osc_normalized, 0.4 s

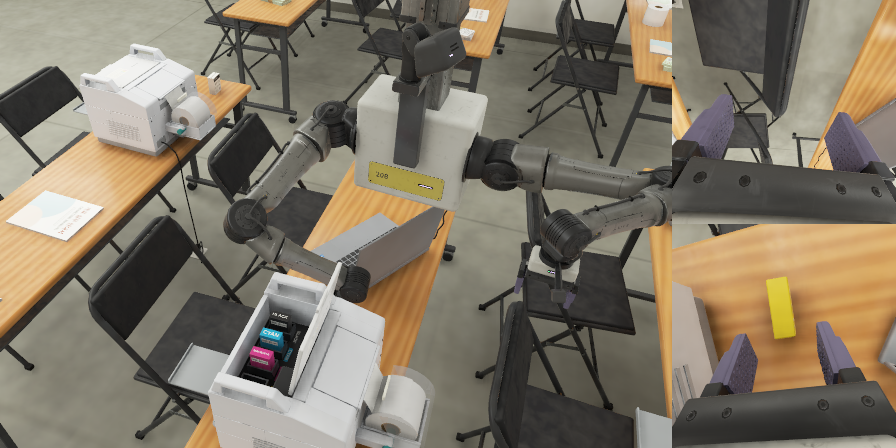R 341 -136 798, 1 -58 -82, -100 -3 1, 62. L 332 398 1103, 0 0 -100, 0 -100 0, 94. Base. Camera 1281 293 2009, -70 -29 -65, -40 92 2

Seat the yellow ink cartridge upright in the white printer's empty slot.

[0.008, -0.160, -0.232, -0.003, -0.001, -0.014, -0.06, 0.000, 0.000, 0.000, 0.000, 0.000, 0.000, -1.00, 0.000, 0.000, 0.000]
